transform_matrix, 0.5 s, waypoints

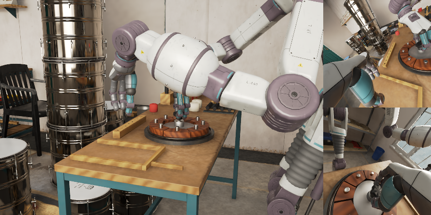R 471 97 91, 0 0 -100, -57 82 0, 37, tips 21 30 153, 34 87 154, 8 88 154. L 571 385 165, 0 0 -100, -76 64 0, 57, tips 21 -19 153, 34 -96 155, 9 -97 155. Camera 103 1283 390, 34 -91 -22, -94 -35 1
right matrix: -0.824 -0.567 -0.003 0.471 -0.567 0.824 -0.004 0.097 0.005 -0.001 -1.000 0.091; gripper: 0.037; thumb: 0.021 0.030 0.153; index: 0.034 0.087 0.154; middle: 0.008 0.088 0.154
left matrix: -0.645 -0.764 0.003 0.571 -0.764 0.645 0.001 0.385 -0.002 -0.002 -1.000 0.165; gripper: 0.057; thumb: 0.021 -0.019 0.153; index: 0.034 -0.096 0.155; middle: 0.009 -0.097 0.155

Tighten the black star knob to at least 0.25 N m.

right matrix: -1.000 -0.031 0.000 0.469 -0.031 0.999 0.004 0.097 0.000 0.004 -1.000 0.089; gripper: 0.023; thumb: 0.022 0.048 0.149; index: 0.033 0.077 0.152; middle: 0.008 0.077 0.151
left matrix: -0.645 -0.764 0.002 0.571 -0.764 0.645 0.002 0.386 -0.003 -0.001 -1.000 0.165; gripper: 0.056
